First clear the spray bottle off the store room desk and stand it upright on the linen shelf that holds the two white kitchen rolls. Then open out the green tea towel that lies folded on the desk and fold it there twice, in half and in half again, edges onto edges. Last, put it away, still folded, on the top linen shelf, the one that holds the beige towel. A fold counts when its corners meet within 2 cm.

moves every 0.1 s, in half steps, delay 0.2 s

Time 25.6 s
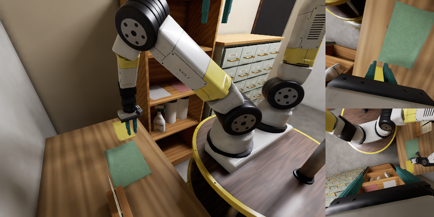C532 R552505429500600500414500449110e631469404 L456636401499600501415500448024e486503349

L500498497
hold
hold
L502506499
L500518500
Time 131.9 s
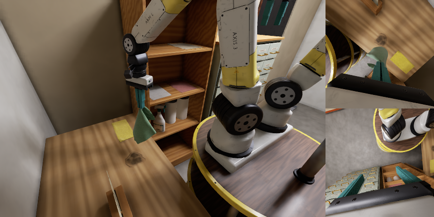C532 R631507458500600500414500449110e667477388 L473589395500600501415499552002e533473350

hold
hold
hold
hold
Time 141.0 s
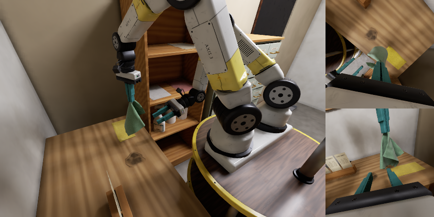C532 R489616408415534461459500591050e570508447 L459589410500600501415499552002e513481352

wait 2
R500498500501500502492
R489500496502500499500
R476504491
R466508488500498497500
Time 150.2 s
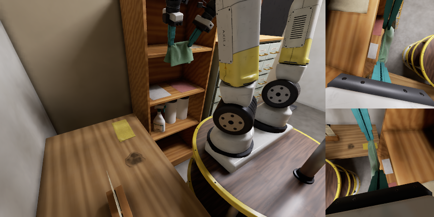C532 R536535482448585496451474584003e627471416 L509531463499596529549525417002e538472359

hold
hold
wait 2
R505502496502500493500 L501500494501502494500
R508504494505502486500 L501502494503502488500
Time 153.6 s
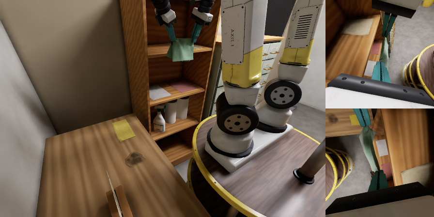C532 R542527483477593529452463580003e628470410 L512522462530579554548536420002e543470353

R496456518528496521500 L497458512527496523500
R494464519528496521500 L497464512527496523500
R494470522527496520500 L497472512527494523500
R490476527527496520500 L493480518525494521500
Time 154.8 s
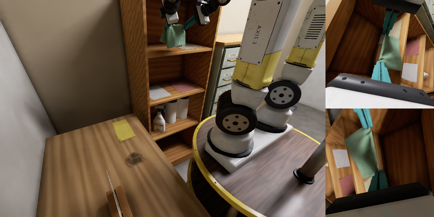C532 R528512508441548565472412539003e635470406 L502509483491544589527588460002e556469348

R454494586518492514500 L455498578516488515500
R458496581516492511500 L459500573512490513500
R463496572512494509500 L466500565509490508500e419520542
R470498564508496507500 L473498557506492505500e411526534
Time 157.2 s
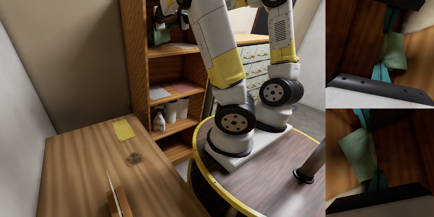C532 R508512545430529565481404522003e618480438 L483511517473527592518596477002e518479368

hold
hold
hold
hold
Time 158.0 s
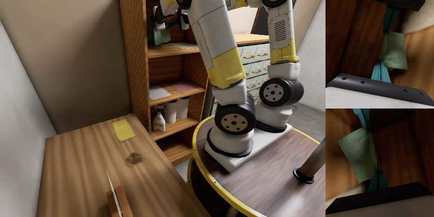C532 R508512545430529565481404522003e618480438 L483511517473527592518596477002e518479368

hold
R497516502 L498500501500498500500
R492532506498502501500 L496502505502496499500
R494534505 L495504504
R498526497 L497506500
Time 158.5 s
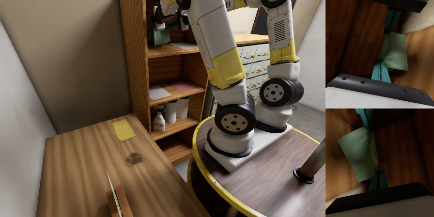C532 R506516546430529566481404523003e616481439 L483511518472527592518596477002e517480369

R502520489 L501512492500500500500
R505520484499500498500 L507516485499500498500
R510524480498500497500 L512520479
R512528476495500496500 L514524475497500500500
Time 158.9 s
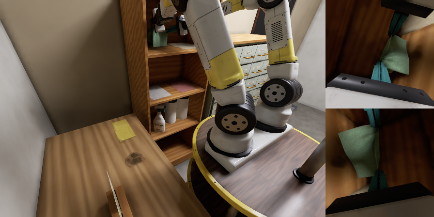C532 R506522544431530566481405523003e614480438 L483514517472528592519595477002e516481368

R516528471495502496500 L513528470496502498500
R521528467494504495500 L518530467496504498500
R524526462492504493500 L520532463496504495500
R527524460491506492500 L523534463496506495500
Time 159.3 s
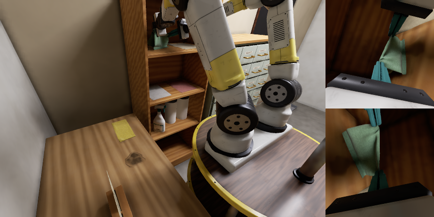C532 R509528538432534565479406527003e614478433 L486520512474530592520595475002e515480363

R527524460491508492500 L523534463495506496500
R525524459492508493500 L518532464494508495500
R524522462496508495500 L518530467494508495500
R524520465496506495500 L518530467496508495500
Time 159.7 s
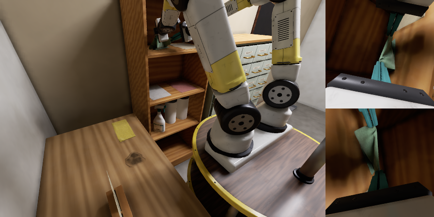C532 R515534529438542566475409534003e614474423 L490528504479534592522593470002e514480357

R522518466496506498500 L517530470496508495500
R521518465496506498500 L517528473495508496500
R524516465498508497500 L519524471495508496500
R524516465498508497500 L517522470495508496500
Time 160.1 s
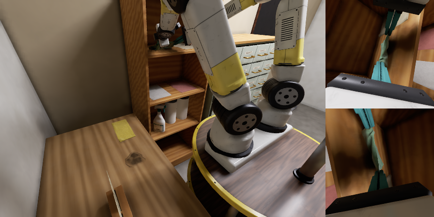C532 R519538522441545567475411538003e612472414 L493534498486538591523591466002e512482351

R523514463498508497500 L517518470495506496500
R524512465495508496500 L520516470496506498500
R522508466495506496500 L520512470496504498500
R520506470498506497500 L517508473496504498500
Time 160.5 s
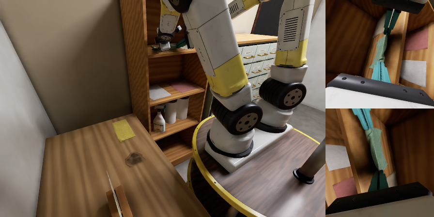C532 R524542514446548569475412542003e610471404 L497539491491541591524589461002e513482347

R516504478 L515504479
R509500486 L511502484
R508500494 L506498491
R505498496
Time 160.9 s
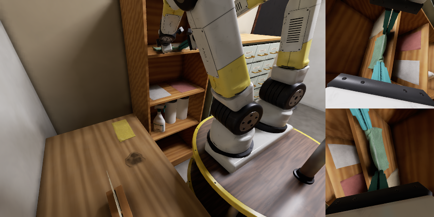C532 R527543509449550570475413543003e609470398 L499541487493543590524588459002e515481343

hold
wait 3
L504498499
R506498498
hold
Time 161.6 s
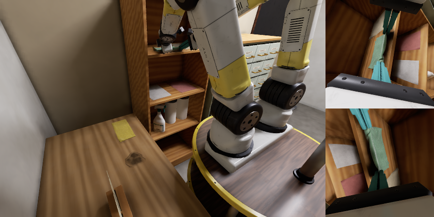C532 R527543509449550570475413543003e610470397 L499540487493543590524588459002e515481343

R503498498
hold
hold
R501492502 L503498498
R500488503500500500517
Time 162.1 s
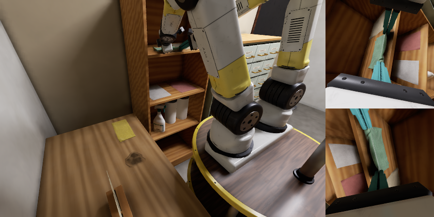C532 R527543509449550570475413543003e610470397 L500540487493543590524588459002e515481343

R500486503
R500488503
R500492503
R504494499
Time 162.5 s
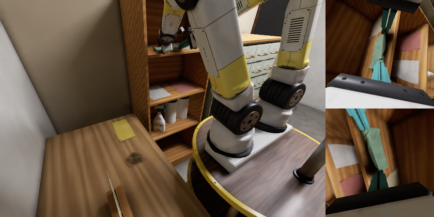C532 R527541510449550570475413543004e610470398 L500540487493543590524588459002e515481343

R518492497
R531488495
R541486495
R544484495
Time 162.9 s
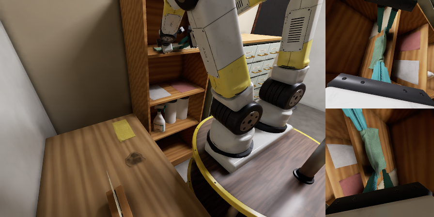C532 R529539511449550570475413543020e613470397 L500540487493543590524588459002e515481343

R544482500499496498500
R544480505496490495500
R539482509495488494500 L503498500498498501500
R530486510497488492500 L501500502496498501500
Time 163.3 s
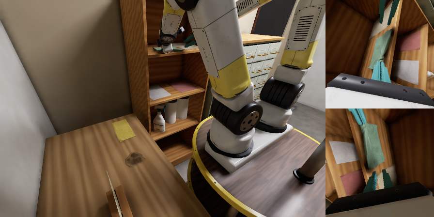C532 R538536511448551568473414543020e626469400 L500540487493543590524588459002e515481343

R526490511497486492500 L500500500497498500500
R526490511494484492500 L500498500497496500500
R528486514493480490500 L497500502492494499500
R537482520493476488500 L496502508487492500500
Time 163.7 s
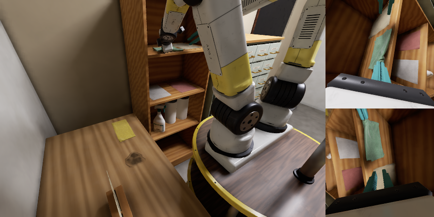C532 R543534513444556561464417543020e634470405 L499541487492545589525587458002e520478346

R534482519494476489500 L496500508488492501500
R527484517494482492500 L495496504490492500500
R521486512494484492500e525512544 L493496500490492500500
R520488513496484491500e531514549 L493500500490494500500
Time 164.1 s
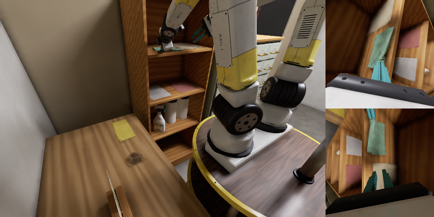C532 R550530518440564548450423540020e637471411 L498541490488552584527584452002e535472355

R529484519496482491500e536520558 L492500503492494499500
R530480517492476489500e542528574 L494502505492492499500
R531482519492478489500e539532576 L495502504493494500500
R523490515494484492500e527528560 L497500500
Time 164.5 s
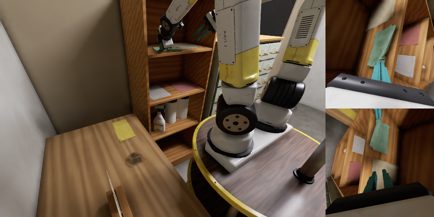C532 R555527521439570537440428535020e644475423 L496541491484558580530580448002e536472359

R512494506498492497500e515518537
R504496499499496498500
hold
hold
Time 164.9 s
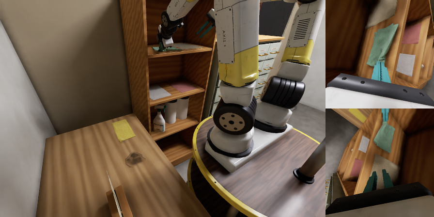C532 R559525525439574528433433531020e648479431 L496541492482560578531579447002e536472359

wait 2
R499498496
R496500495 L499500496
hold
L499498496
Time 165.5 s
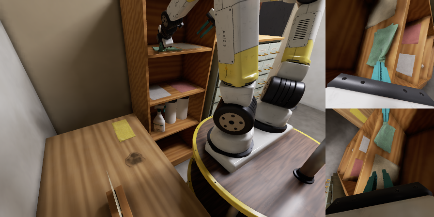C532 R559525525439575527432433531020e648479432 L496541492482560578531579447002e536472359

hold
hold
hold
L499496498500498500518
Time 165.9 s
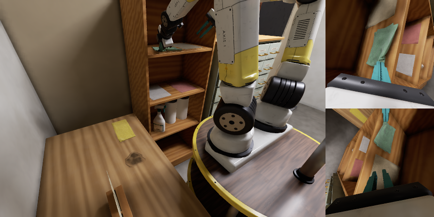C532 R559525525439575527432433531020e648479432 L496541491482560578531579447002e536472359

L498494501
L497490502
L495488504
L499478498500498503500
L504470492498496504500
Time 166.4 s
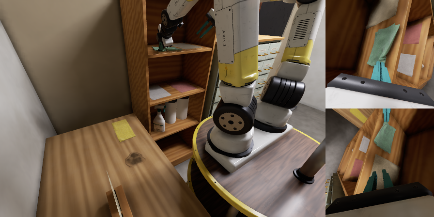C532 R559525525439575527432433531020e648479432 L495540492482560578532579447020e536472360

L499462496498492507500
L484460509497488510500
R500498497 L465474533498486511500
L449492555500486510500
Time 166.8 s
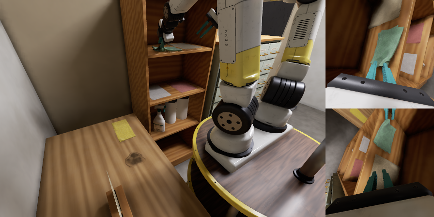C532 R559525524439575527432433531020e648479432 L494533493476560576531579447020e539471360

L444502569500488510500
L448504571500488510500
L454506569500490507500
L460508564501494504500
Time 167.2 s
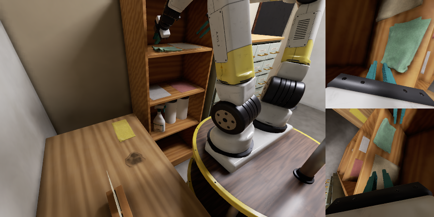C532 R558525525439575527432433531020e648479431 L483532506464559572530581449020e531476375

L470508547501496504500
L483504530501496504500
L492500513
hold
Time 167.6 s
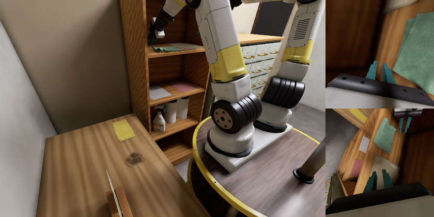C532 R559525525439575527432433531020e648479431 L476534519459558570530581450020e528480387

hold
hold
L508498497498504504504
L516498498494510509500
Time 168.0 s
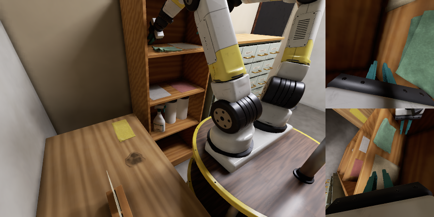C532 R559525525439575527432433531020e648479431 L475534520458558570529582450020e528481388

L523498498490516513500
L528498497485520516500
L532498496483524520500
L533498498483524520500
